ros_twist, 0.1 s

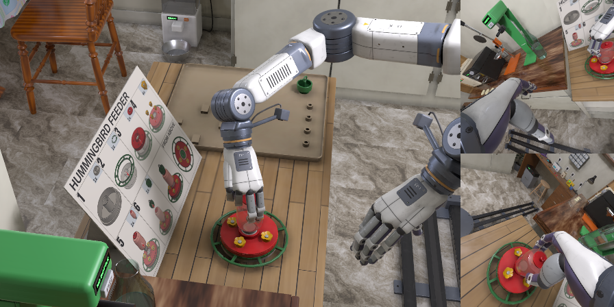R 588 -248 116, -1 -1 -100, 15 99 -1, 50, tips 16 12 124, 24 78 125, 6 78 125, -10 41 57, -21 40 52. L 456 47 273, 0 0 -100, -100 0 0, 96, tips 15 12 123, 21 -106 124, 4 -106 125, -13 -107 122, -28 -104 102. Base. Camera 958 630 1099, -26 -70 -66, -94 35 0

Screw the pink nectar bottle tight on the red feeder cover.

right_twist: {linear: {x: -0.006, y: 0.000, z: 0.009}, angular: {x: 0.03, y: 0.00, z: -1.69}}
right_gripper: {position: 0.036}
right_thumb: {thumb_x: 0.000, thumb_y: 0.000, thumb_z: 0.000}
right_index: {index_x: 0.000, index_y: 0.000, index_z: 0.000}
right_middle: {middle_x: 0.000, middle_y: 0.000, middle_z: 0.000}
right_ring: {ring_x: 0.000, ring_y: 0.000, ring_z: 0.000}
right_little: {little_x: 0.000, little_y: 0.000, little_z: 0.000}
left_twist: {linear: {x: 0.000, y: 0.000, z: 0.000}, angular: {x: 0.00, y: 0.00, z: 0.00}}
left_gripper: {position: 0.096}
left_thumb: {thumb_x: 0.000, thumb_y: 0.000, thumb_z: 0.000}
left_index: {index_x: 0.000, index_y: 0.000, index_z: 0.000}
left_middle: {middle_x: 0.000, middle_y: 0.000, middle_z: 0.000}
left_ring: {ring_x: 0.000, ring_y: 0.000, ring_z: 0.000}
left_little: {little_x: 0.000, little_y: 0.000, little_z: 0.000}
cmd_vel: {linear: {x: 0.000, y: 0.000}, angular: {z: 0.00}}
